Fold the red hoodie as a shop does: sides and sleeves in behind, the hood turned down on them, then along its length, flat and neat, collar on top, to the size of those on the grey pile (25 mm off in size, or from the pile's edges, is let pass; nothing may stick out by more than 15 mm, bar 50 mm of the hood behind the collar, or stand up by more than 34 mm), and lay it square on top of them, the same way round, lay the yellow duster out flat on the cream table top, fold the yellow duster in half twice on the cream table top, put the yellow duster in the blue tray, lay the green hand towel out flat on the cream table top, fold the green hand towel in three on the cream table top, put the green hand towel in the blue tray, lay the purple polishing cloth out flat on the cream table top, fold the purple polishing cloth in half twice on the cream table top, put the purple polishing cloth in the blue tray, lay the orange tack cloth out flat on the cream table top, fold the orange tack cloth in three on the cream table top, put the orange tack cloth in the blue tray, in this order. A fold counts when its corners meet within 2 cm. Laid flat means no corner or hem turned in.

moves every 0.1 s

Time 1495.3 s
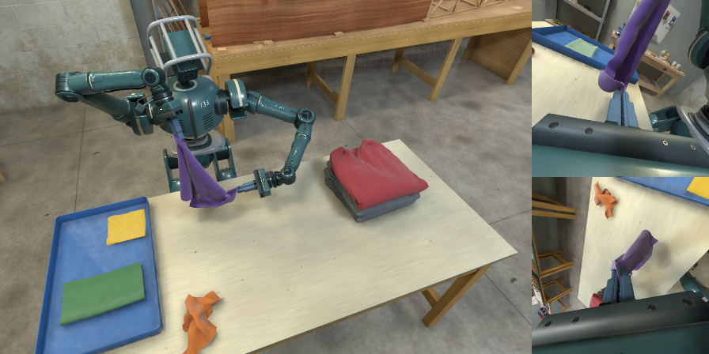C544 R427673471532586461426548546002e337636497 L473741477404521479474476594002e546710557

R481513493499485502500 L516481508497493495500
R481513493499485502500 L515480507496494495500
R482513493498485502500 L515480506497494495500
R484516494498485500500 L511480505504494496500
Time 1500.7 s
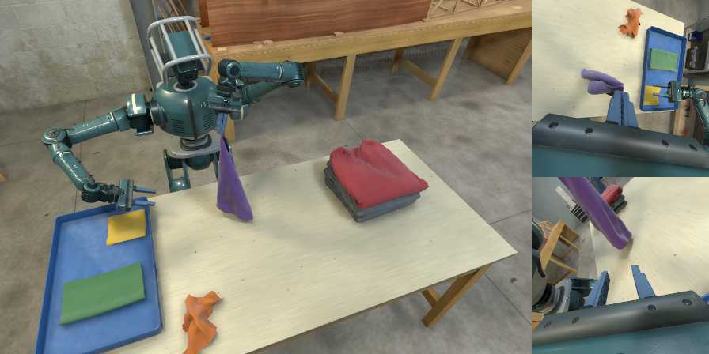C544 R395734459587541526511535407040e297695500 L461671480483590459405474481002e528649545

R509515500489494489500 L492495497501493497500
R509515500489493489500 L491495497501493496500
R509515501489493488500 L492495497501493496500
R509515501489494488500 L492494497500493497500
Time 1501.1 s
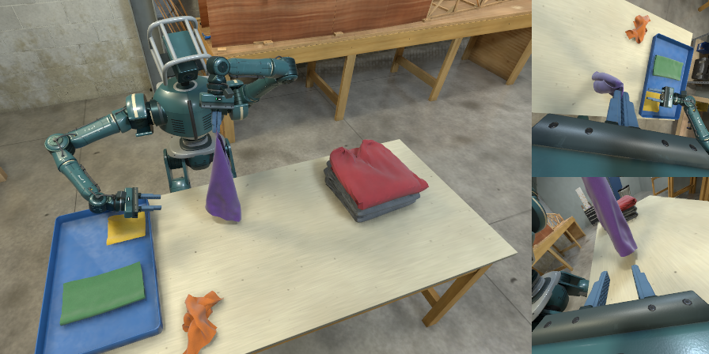C544 R399741459591529529526515405040e300700496 L458669478493591459407479470002e521643542

R509516501489494488500 L492494497500492497500
R508515501489495489500 L492494498501493497500
R504509500493497494500 L495496498501496498500
hold
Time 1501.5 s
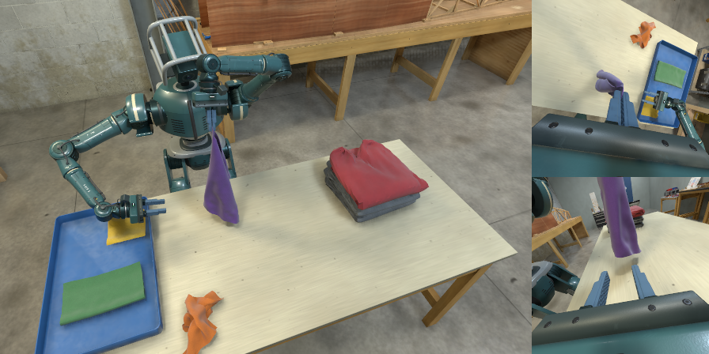C544 R401745459592521532533500405040e303705493 L455667477499591460409483462002e514639540

hold
R500500500500500500500
R500500500
hold
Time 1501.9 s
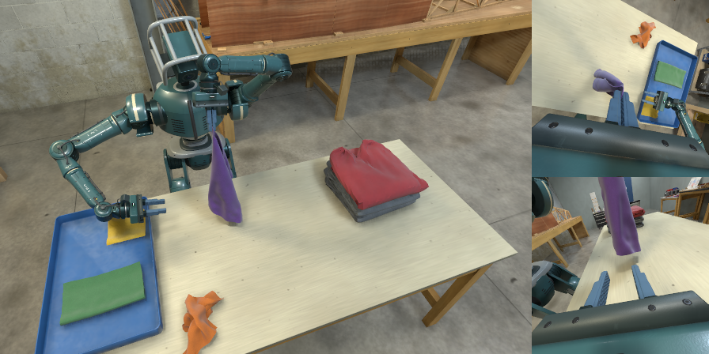C544 R401745459592521532533500406040e303705493 L455667477499591459409483463002e514639540

hold
hold
hold
hold
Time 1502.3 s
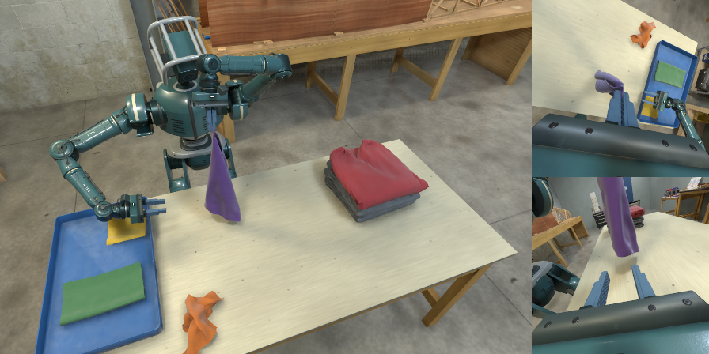C544 R401745459592521532533500405040e303705493 L455667477499591459409483463002e514639540

hold
hold
hold
hold
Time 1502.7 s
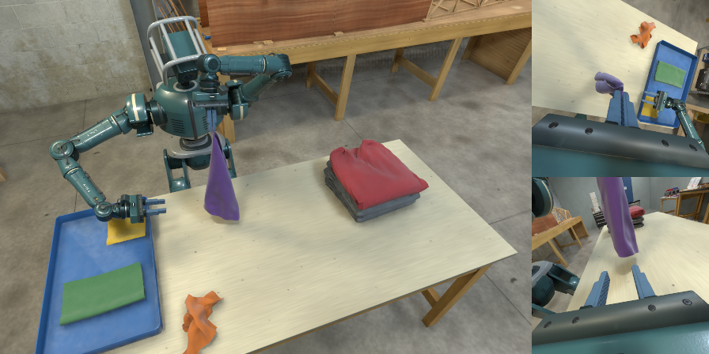C544 R401745459592521532533500405040e303705493 L455667477499591459409483463002e514639540

hold
hold
hold
hold
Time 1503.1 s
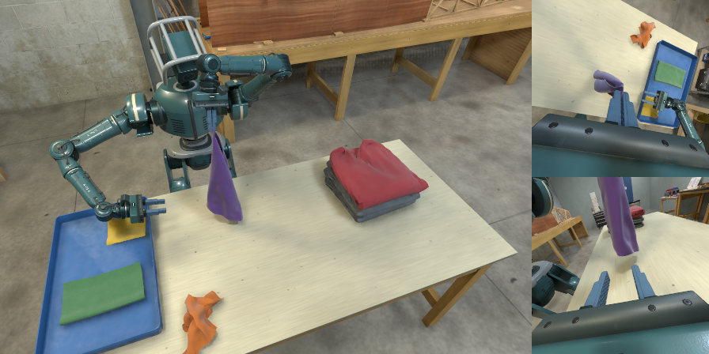C544 R401745459592521532533500405040e303705493 L455667477499591459409483463002e514639540

hold
hold
hold
hold
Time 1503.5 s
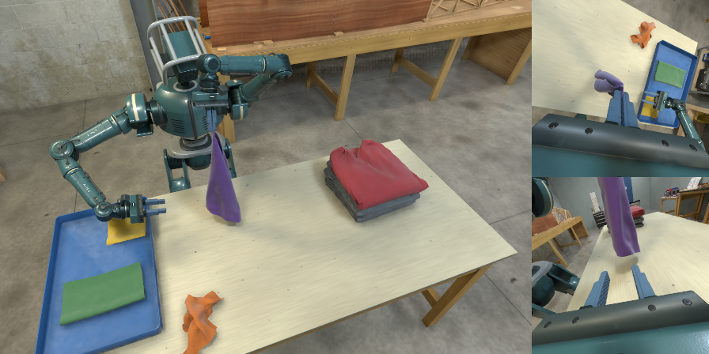C544 R401745459592521532533500405040e303705493 L455667477499591459409483463002e514639540

hold
hold
hold
hold
hold
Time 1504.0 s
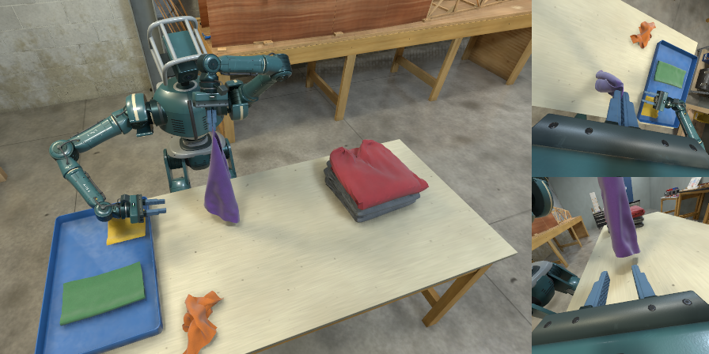C544 R401745459592521532533500405040e303705493 L455667477499591459409483463002e514639540

L500500500500506497500
L500499500500513494500e500499500
L500499500500515493500
L500499501500515493500
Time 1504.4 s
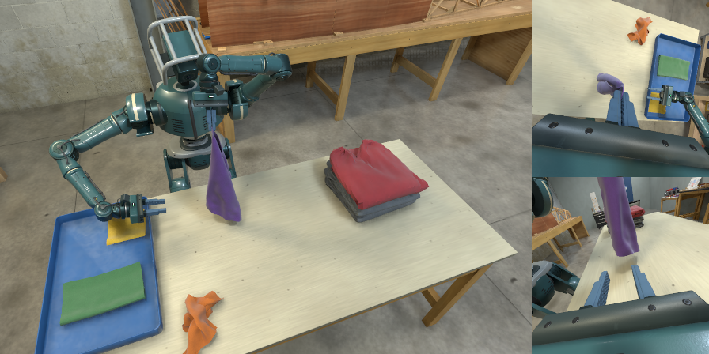C544 R401745459592521532533500405040e304705492 L455666477499591460403489477002e514639540

L500499500500515493500
L501498500500514494500
L500499500500515494500
L500499500499515493500
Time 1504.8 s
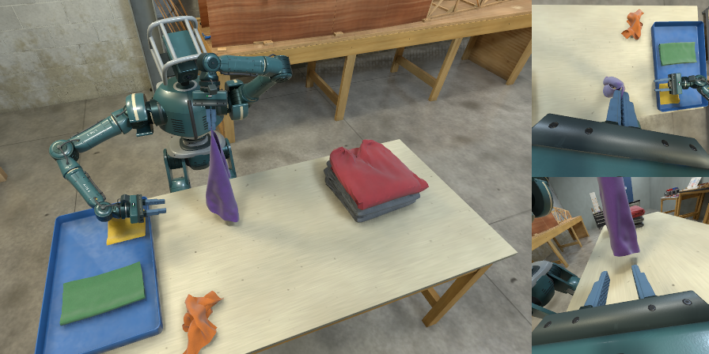C544 R401745459592521532533500405040e304705492 L455666477499592460400499500002e515640539

L500499500499515493500
L500499500500515493500
L500499500500514493500
L500499500500514494500
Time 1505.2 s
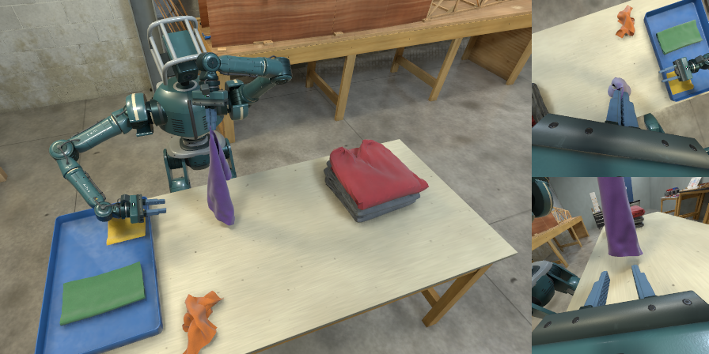C544 R401745459592521532533500405040e304705492 L455665477500591459403510523002e515641537

L500499501500515494500
L500499501500515493500
L500499500500515493500
L500499500500515494500
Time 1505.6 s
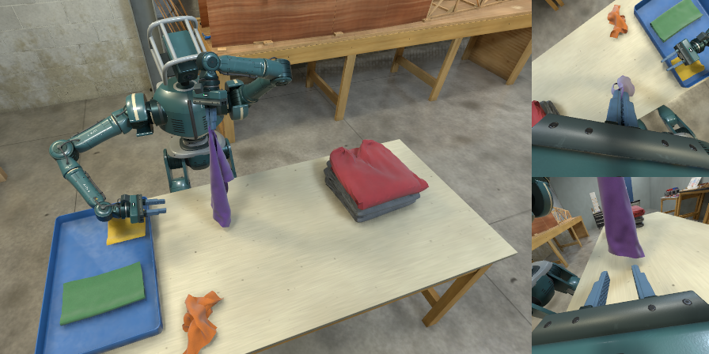C544 R401745459592521532533500405040e304705492 L455665477500592460413520544002e515642536

L500499500500514494500
L500499500500514493500
L500499500499515493500e499500500
L500499500499516493500
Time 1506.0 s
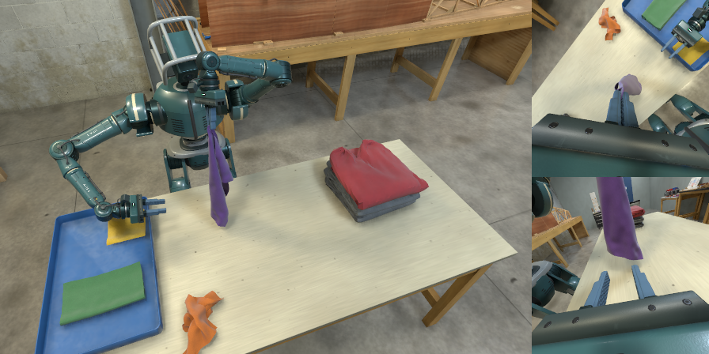C544 R401745459592521532533500405040e304705492 L455665477500591459427528563002e515643535

L500499501500515493500
L500500500500515493500
L500500500500516493500
L500499500500515493500
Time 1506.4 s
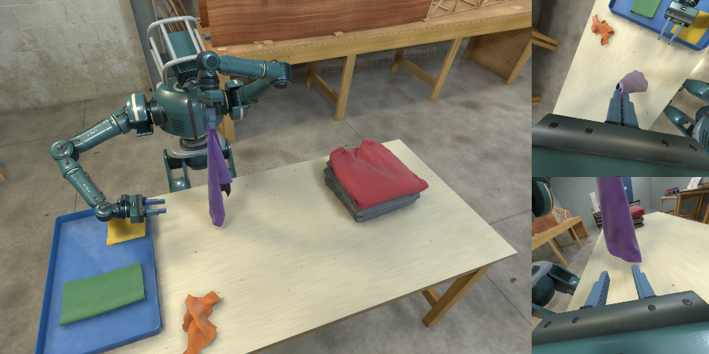C544 R401745459592521532533500405040e303705493 L455665478500591459448535578002e515644534

L500499500499515494500
L500499499499515493500
L501499499500515493500
L500499500500515493500
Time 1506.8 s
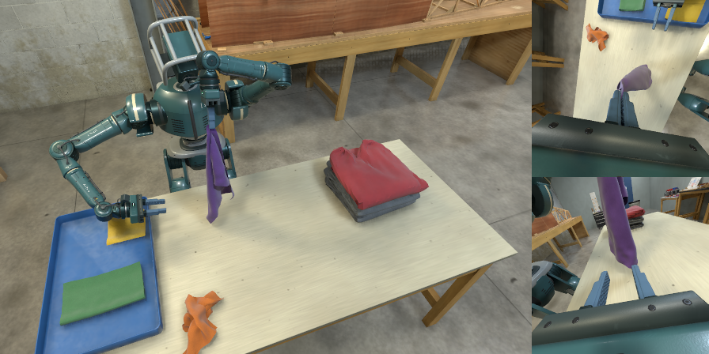C544 R401745459592521532533500405040e303705493 L455664477500591459471540587002e515645533

L500500500499516493500
L500500500499516493500
L500499500500515493500
L499499500500515493500e499499500
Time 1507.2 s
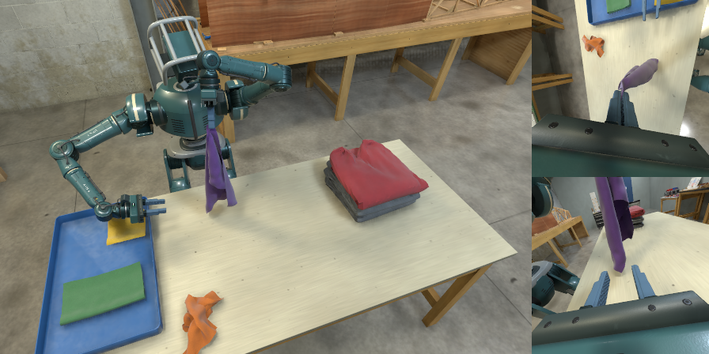C544 R401745459592521532533500405040e303705493 L455664477500591458497542591002e515646532

L499500500500515493500
L500499500500514494500
L500500500500509497500
L500500500
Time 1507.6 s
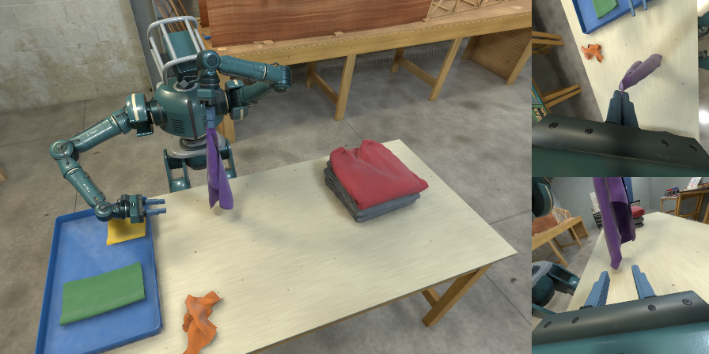C544 R401745459592521532533500405040e303705493 L455664477499591458518541589002e515647532

hold
hold
hold
hold
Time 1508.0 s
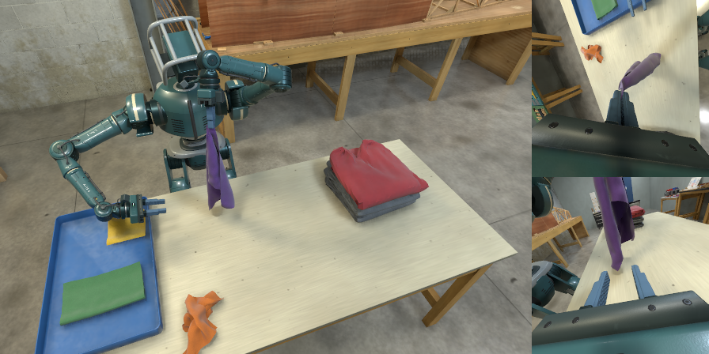C544 R401745459592521532533500405040e303705493 L455664477499591458518541589002e515647532

hold
hold
hold
hold
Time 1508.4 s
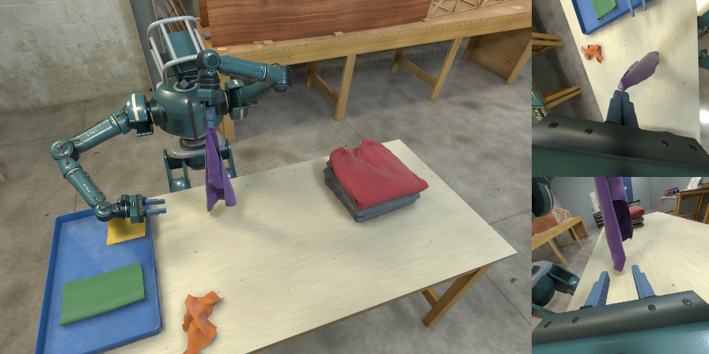C544 R401745459592521532533500405040e303705493 L455664477499591458518541589002e515647532

hold
hold
R520502502501498499500e511502488
R541505504501497498500
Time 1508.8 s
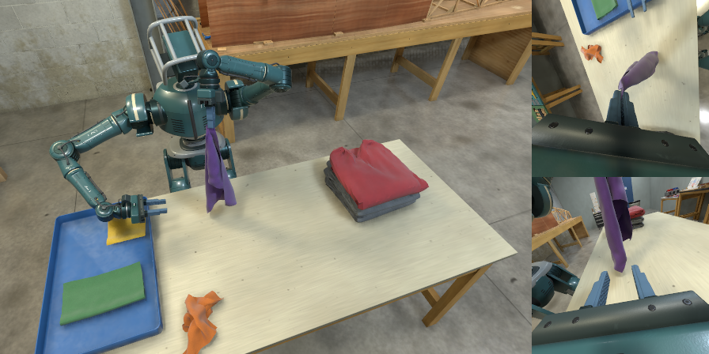C544 R405746460592520533534500406040e305705490 L454664478499591458518541589002e515646532

R549506505501497497500
R548506506501497497500e529512476
R546505505501497497500
R546505504501497498500
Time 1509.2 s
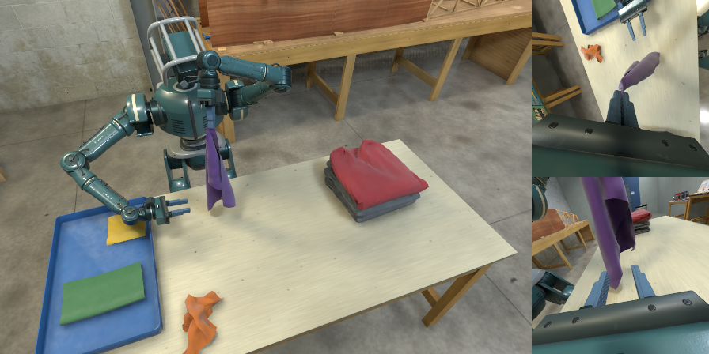C544 R424748462591516538538500408040e319711480 L455664477499591458518541589002e515647532

R546506504501497498500
R546506504501497497500
R546505504501497497500e539513486
R543504505501498498500
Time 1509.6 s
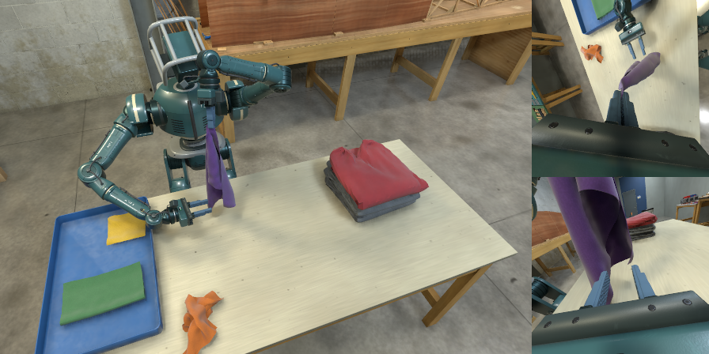C544 R447751464589511544544500410040e336717473 L454664477499591458518541589002e515647532

R527503503500499499500
hold
R499500500
hold
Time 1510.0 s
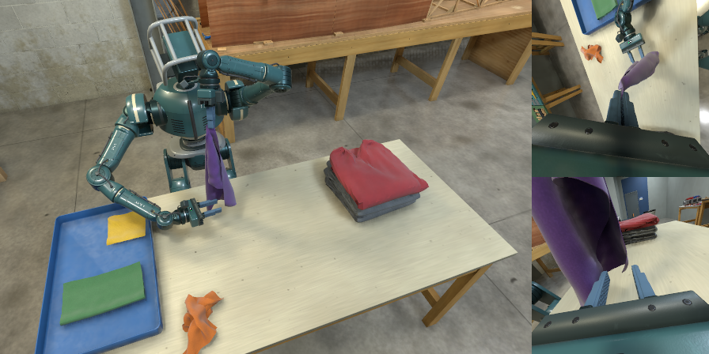C544 R454751465589510544545500411040e342719471 L454664477499591458518541589002e515647532

hold
hold
R510502503
R520504506
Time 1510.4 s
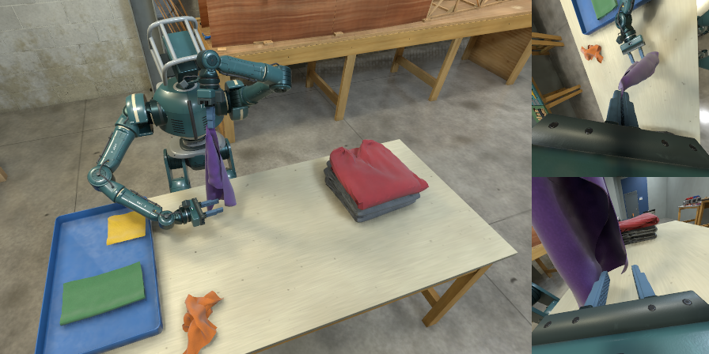C544 R457752466589510544545500411040e343720471 L454664477499591458518541589002e515647532

R524505508
R523506507
R514503504
R504501501
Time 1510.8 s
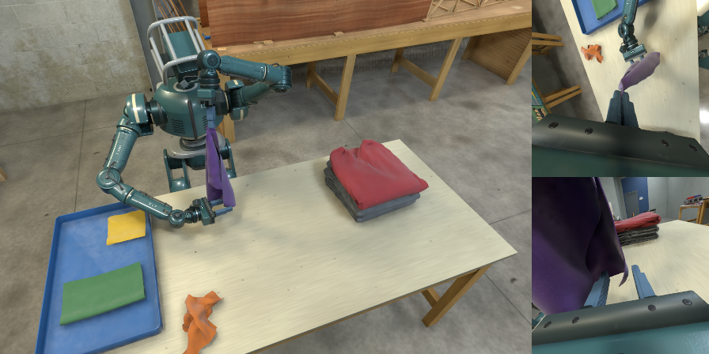C544 R464754469589510544545500411040e350723471 L455664477499591458518541589002e515647532

hold
R500500500500500499460
R500500500
hold
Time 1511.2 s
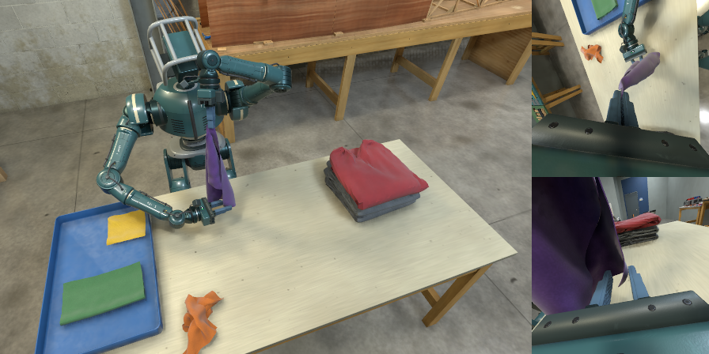C544 R464754469589510544545500411024e350723471 L455664477499591458518541589002e515647532

hold
hold
hold
hold
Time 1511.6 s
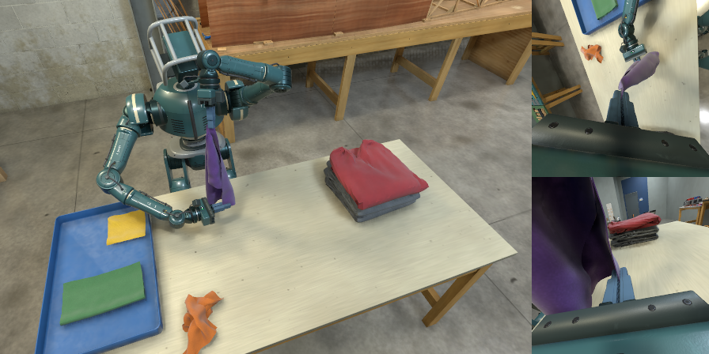C544 R464754469589510544545499411002e350723471 L455664477499591458518541589002e515647532

hold
hold
hold
hold
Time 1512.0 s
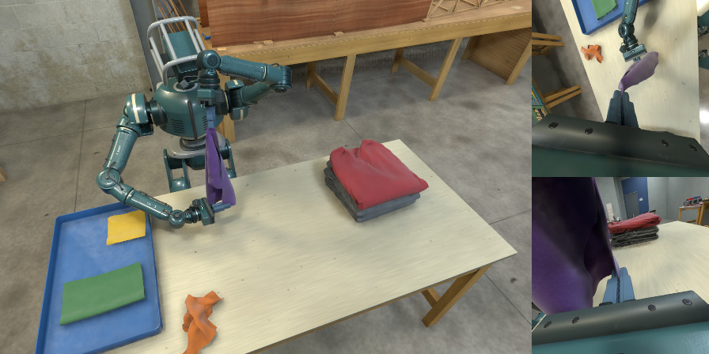C544 R464754469589510544545499411002e350723471 L455664477499591458518541589002e515647532

hold
hold
hold
hold
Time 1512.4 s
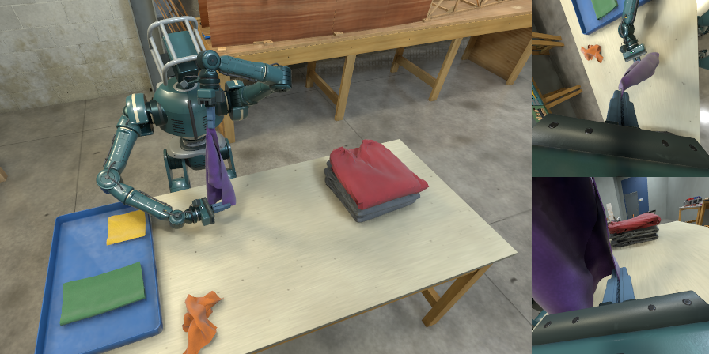C544 R464754469589510544545499411002e350723471 L455664477499591458518541589002e515647532

hold
hold
hold
hold
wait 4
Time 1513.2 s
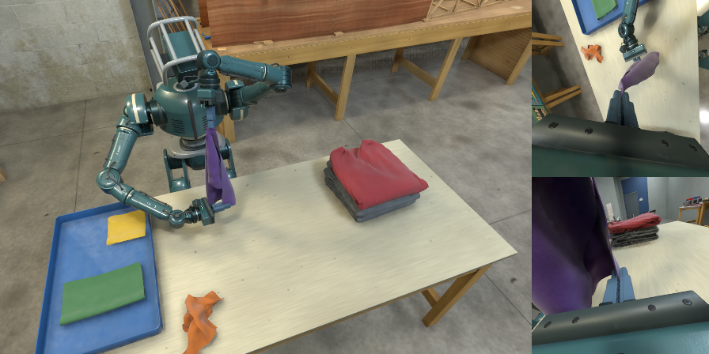C544 R464754469589510544545499411002e350723471 L455664477499591458518541589002e515647532

hold
hold
hold
hold
